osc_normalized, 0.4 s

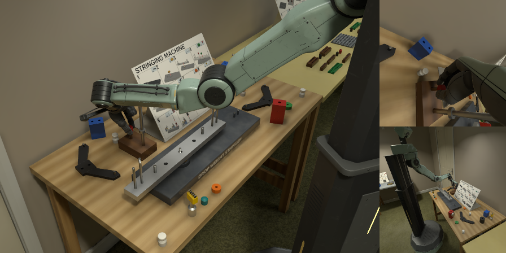R 494 476 86, -4 -34 -94, 99 -13 0, 13, tips 20 38 149, 31 70 151, 8 71 150, -13 52 68. Base. Camera -610 602 895, 77 -25 -59, -30 -95 1

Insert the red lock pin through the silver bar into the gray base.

[0.004, -0.003, 0.118, 0.000, 0.000, 0.000, 1.00, 0.000, 0.000, 0.000, 0.000, 0.000, 0.000, 0.000, 0.000, 0.000, 0.000, 0.000, 0.000, 0.000, 0.000, 0.000]
